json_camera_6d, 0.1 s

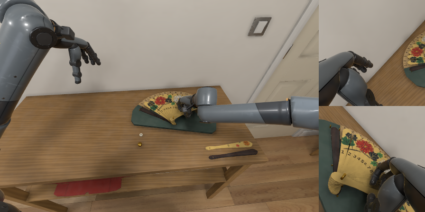R 128 37 732, 0 70 71, -35 -67 66, 7, tips 18 30 108, 25 63 109, 6 43 74, -13 40 66. L -248 -125 479, 0 70 71, -14 70 -70, 96, tips 17 13 122, 29 -106 123, 6 -107 125, -18 -107 121. Base. Head 8 45. Camera 599, 0 -70 -71
{"right": {"position": [0.128, 0.037, 0.732], "rotation": [-0.938, 0.246, -0.243, -0.346, -0.667, 0.660], "gripper": 0.007, "thumb": [0.018, 0.030, 0.108], "index": [0.025, 0.063, 0.109], "middle": [0.006, 0.043, 0.074], "ring": [-0.013, 0.040, 0.066]}, "left": {"position": [-0.248, -0.125, 0.479], "rotation": [0.990, 0.103, -0.102, -0.144, 0.704, -0.696], "gripper": 0.096, "thumb": [0.017, 0.013, 0.122], "index": [0.029, -0.106, 0.123], "middle": [0.006, -0.107, 0.125], "ring": [-0.018, -0.107, 0.121]}, "base": [0.000, 0.000, 0.000], "head": [0.145, 0.791]}

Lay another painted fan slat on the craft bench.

{"right": {"position": [0.128, 0.038, 0.733], "rotation": [-0.938, 0.246, -0.243, -0.346, -0.666, 0.661], "gripper": 0.007, "thumb": [0.018, 0.030, 0.108], "index": [0.025, 0.063, 0.109], "middle": [0.006, 0.043, 0.075], "ring": [-0.013, 0.040, 0.065]}, "left": {"position": [-0.248, -0.125, 0.479], "rotation": [0.990, 0.103, -0.102, -0.144, 0.703, -0.696], "gripper": 0.096, "thumb": [0.017, 0.013, 0.122], "index": [0.029, -0.106, 0.123], "middle": [0.006, -0.107, 0.125], "ring": [-0.018, -0.107, 0.121]}, "base": [0.000, 0.000, 0.000], "head": [0.145, 0.791]}
